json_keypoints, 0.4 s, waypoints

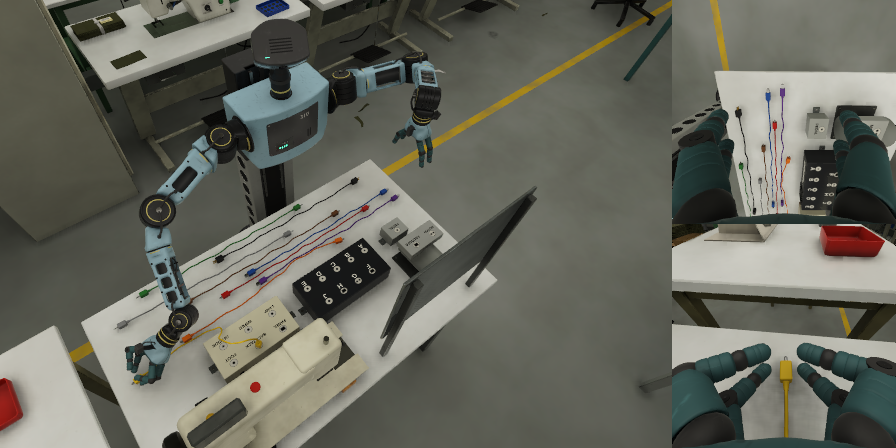R 424 -768 48, 10 -86 -50, -99 -11 0, 21, tips 19 -19 109, 19 19 109, -19 23 131, -19 -22 131. L 372 308 276, 0 0 -100, 100 0 0, 112, tips 19 66 131, 19 -66 131, -19 -66 131, -19 66 131. Base. Camera 969 -558 1306, -41 38 -83, 61 79 6
{"right": {"points": [412.5, -664.4, 107.4, 444.5, -765.5, 47.5, 403.4, -770.1, 47.7], "thumb": [18.6, -18.7, 108.8], "index": [18.6, 18.9, 109.3], "middle": [-18.6, 22.9, 131.0], "ring": [-18.6, -22.5, 131.1]}, "left": {"points": [372.4, 308.3, 396.2, 437.8, 308.0, 275.9, 306.1, 308.2, 276.4], "thumb": [18.6, 66.1, 131.0], "index": [18.6, -66.1, 131.0], "middle": [-18.6, -66.1, 131.0], "ring": [-18.6, 66.1, 131.0]}, "base": [0.0, 0.0, 0.000]}

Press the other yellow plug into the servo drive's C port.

{"right": {"points": [412.6, -664.8, 95.8, 444.6, -765.9, 35.9, 403.4, -770.5, 36.1], "thumb": [18.6, -18.8, 108.8], "index": [18.6, 18.9, 109.4], "middle": [-18.6, 23.0, 131.0], "ring": [-18.6, -22.8, 131.2]}, "left": {"points": [372.5, 308.3, 396.1, 437.9, 308.0, 275.9, 306.2, 308.1, 276.4]}, "base": [0.2, 0.1, 0.000]}
